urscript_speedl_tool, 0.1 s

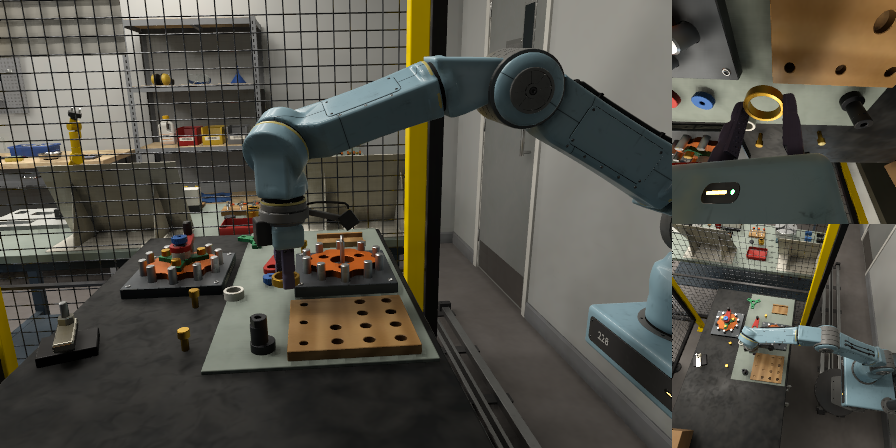R -77 265 660, 0 100 0, 32 0 -95, 40. Base. Camera 318, -1 27 96, 100 3 0

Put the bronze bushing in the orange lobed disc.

speedl(in_tool([0.020, -0.016, -0.017, 0.00, 0.00, 0.00]), a=5)
rq_move(147)
set_base([0.000, 0.000, 0.00])
